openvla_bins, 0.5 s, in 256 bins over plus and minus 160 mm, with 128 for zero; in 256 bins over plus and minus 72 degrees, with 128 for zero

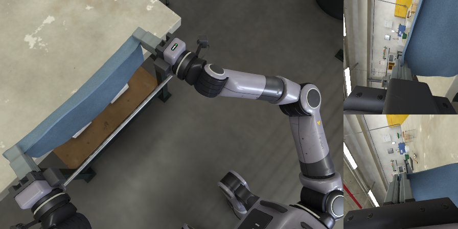R -79 -194 557, -81 -56 19, 4 27 96, 6. L -334 84 484, -67 -71 22, 3 27 96, 3. Camera 1521, 0 -24 -97

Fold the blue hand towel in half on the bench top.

104 110 151 130 125 129 0 103 111 148 131 126 129 0
